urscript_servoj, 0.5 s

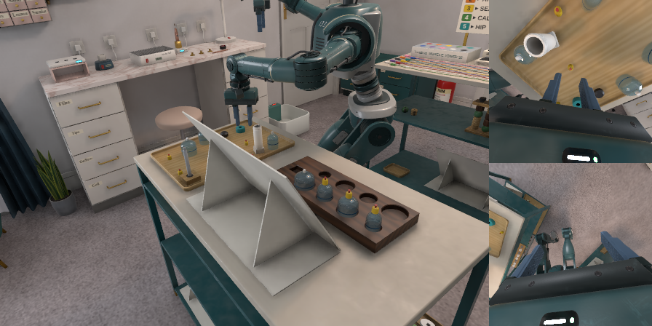R joints 113 51 -77 105 -66 115 -120, 389 -235 337, 0 0 -100, 0 -100 0, 110. L joints 87 70 -90 114 -92 88 -52, 403 325 98, -1 1 -100, 100 -9 -1, 35. Torso joints 330. Base. Camera 185 1397 558, 18 -85 -50, -98 -16 -9
servoj([1.9728, 0.8975, -1.3471, 1.8285, -1.1578, 2.0085, -2.0885]) # right
rq_move(0) # right
servoj([1.5238, 1.2303, -1.5793, 1.9847, -1.6070, 1.5399, -0.9032]) # left
rq_move(174) # left
set_torso([0.330])
set_base([0.000, 0.000, 0.0000])

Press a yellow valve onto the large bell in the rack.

servoj([1.4230, 1.2176, -1.6212, 1.9649, -1.6927, 1.4190, -0.9007]) # left
set_base([0.000, 0.000, 0.0001])
